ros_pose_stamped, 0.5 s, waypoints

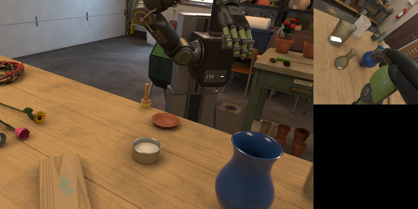R 439 -129 297, 2 -3 -100, 100 -2 3, 83, tips 16 -13 108, 25 113 101, 7 115 106, -12 114 103, -32 108 83. Camera 1111 -537 471, -87 24 -44, 23 97 7
pose: {position: {x: 0.4389, y: -0.1295, z: 0.2970}, orientation: {x: 0.714, y: 0.700, z: -0.001, w: 0.018}}
gripper: {position: 0.0835}
thumb: {thumb_x: 0.0159, thumb_y: -0.0130, thumb_z: 0.1084}
index: {index_x: 0.0248, index_y: 0.1132, index_z: 0.1015}
middle: {middle_x: 0.0067, middle_y: 0.1149, middle_z: 0.1060}
ring: {ring_x: -0.0116, ring_y: 0.1136, ring_z: 0.1027}
little: {little_x: -0.0317, little_y: 0.1077, little_z: 0.0832}

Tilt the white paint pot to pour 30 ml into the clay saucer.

pose: {position: {x: 0.4726, y: -0.1286, z: 0.2612}, orientation: {x: 0.752, y: 0.640, z: -0.043, w: 0.153}}
thumb: {thumb_x: 0.0159, thumb_y: -0.0075, thumb_z: 0.1094}
index: {index_x: 0.0250, index_y: 0.1094, index_z: 0.1035}
middle: {middle_x: 0.0067, middle_y: 0.1122, middle_z: 0.1073}
ring: {ring_x: -0.0116, ring_y: 0.1131, ring_z: 0.1030}
little: {little_x: -0.0314, little_y: 0.1080, little_z: 0.0830}
